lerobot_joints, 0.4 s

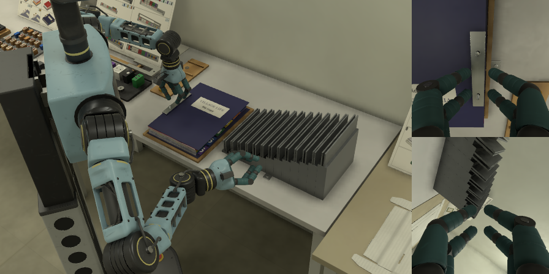R joints -9 64 -44 133 -60 -45 62, 443 -181 170, 96 23 -14, -5 65 76, 9, tips 19 -13 131, 19 13 131, -19 13 131, -19 -13 131. L joints -11 71 -12 128 61 -84 -14, 329 320 75, 1 0 -100, -59 81 -1, 24, tips 19 19 130, 19 -21 130, -19 -21 130, -19 19 130. Torso joints 750. Base. Camera 105 -1153 1211, 16 72 -67, 96 -27 -7
{"right_j1.pos": -9.4, "right_j2.pos": 63.5, "right_j3.pos": -43.9, "right_j4.pos": 132.5, "right_j5.pos": -60.1, "right_j6.pos": -45.0, "right_j7.pos": 62.1, "right_grip.pos": 8, "right_thumb_x.pos": 18.5, "right_thumb_y.pos": -12.6, "right_thumb_z.pos": 130.9, "right_index_x.pos": 18.6, "right_index_y.pos": 12.8, "right_index_z.pos": 130.8, "right_middle_x.pos": -18.6, "right_middle_y.pos": 13.0, "right_middle_z.pos": 130.8, "right_ring_x.pos": -18.6, "right_ring_y.pos": -12.9, "right_ring_z.pos": 131.1, "left_j1.pos": -11.4, "left_j2.pos": 71.2, "left_j3.pos": -11.5, "left_j4.pos": 128.2, "left_j5.pos": 60.7, "left_j6.pos": -83.7, "left_j7.pos": -14.1, "left_grip.pos": 21, "left_thumb_x.pos": 18.6, "left_thumb_y.pos": 18.8, "left_thumb_z.pos": 130.1, "left_index_x.pos": 18.6, "left_index_y.pos": -21.4, "left_index_z.pos": 130.1, "left_middle_x.pos": -18.6, "left_middle_y.pos": -20.9, "left_middle_z.pos": 130.5, "left_ring_x.pos": -18.6, "left_ring_y.pos": 19.2, "left_ring_z.pos": 130.5, "t1.pos": 750.1, "forward.pos": 0.0, "left.pos": 0.0, "turn_left.pos": 0.0}

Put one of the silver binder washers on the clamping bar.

{"right_j1.pos": -9.4, "right_j2.pos": 63.6, "right_j3.pos": -43.9, "right_j4.pos": 132.5, "right_j5.pos": -60.1, "right_j6.pos": -45.0, "right_j7.pos": 62.1, "right_grip.pos": 8, "right_thumb_x.pos": 18.5, "right_thumb_y.pos": -12.1, "right_thumb_z.pos": 130.5, "right_index_x.pos": 18.6, "right_index_y.pos": 12.2, "right_index_z.pos": 130.8, "right_middle_x.pos": -18.6, "right_middle_y.pos": 13.1, "right_middle_z.pos": 130.8, "right_ring_x.pos": -18.6, "right_ring_y.pos": -12.3, "right_ring_z.pos": 130.7, "left_j1.pos": -27.8, "left_j2.pos": 79.0, "left_j3.pos": 9.3, "left_j4.pos": 120.4, "left_j5.pos": 71.6, "left_j6.pos": -78.6, "left_j7.pos": -25.3, "left_grip.pos": 24, "left_thumb_x.pos": 18.6, "left_thumb_y.pos": 21.0, "left_thumb_z.pos": 131.1, "left_index_x.pos": 18.6, "left_index_y.pos": -21.3, "left_index_z.pos": 130.3, "left_middle_x.pos": -18.6, "left_middle_y.pos": -21.8, "left_middle_z.pos": 131.2, "left_ring_x.pos": -18.6, "left_ring_y.pos": 21.0, "left_ring_z.pos": 130.3, "t1.pos": 750.0, "forward.pos": 0.1, "left.pos": 0.0, "turn_left.pos": 0.0}
